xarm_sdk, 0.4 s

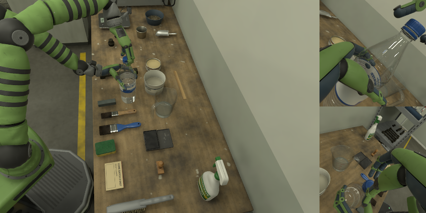R 646 -283 318, 0 1 -100, -43 -90 0, 52, tips 14 7 146, 24 74 144, 6 74 144. L 634 -308 174, 4 -94 -34, -100 -3 -1, 81, tips 15 6 148, 23 -89 144, 5 -92 145. Camera 88 -789 1002, 51 26 -82, 56 -83 8
right.set_servo_cartesian([645.7, -282.6, 317.7, -179.7, 0.2, -25.4])
right.set_gripper_position(373)
right.move_thumb(14.5, 7.1, 145.8)
right.move_index(23.5, 73.9, 143.6)
right.move_middle(5.9, 74.2, 143.5)
left.set_servo_cartesian([633.5, -308.2, 174.2, -178.3, -70.2, -89.7])
left.set_gripper_position(584)
left.move_thumb(15.5, 5.5, 147.7)
left.move_index(22.9, -89.5, 143.8)
left.move_middle(5.5, -91.8, 145.5)

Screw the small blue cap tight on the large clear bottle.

right.set_servo_cartesian([643.2, -282.9, 317.3, -179.8, 0.1, 6.3])
right.set_gripper_position(369)
right.move_thumb(14.4, 7.9, 145.8)
right.move_index(23.7, 74.0, 144.0)
right.move_middle(5.8, 74.3, 143.5)
left.set_servo_cartesian([633.2, -308.2, 174.2, -179.9, -69.9, -88.1])
left.set_gripper_position(479)
left.move_thumb(18.2, -18.9, 150.6)
left.move_index(21.0, -65.7, 142.3)
left.move_middle(4.7, -79.3, 143.7)
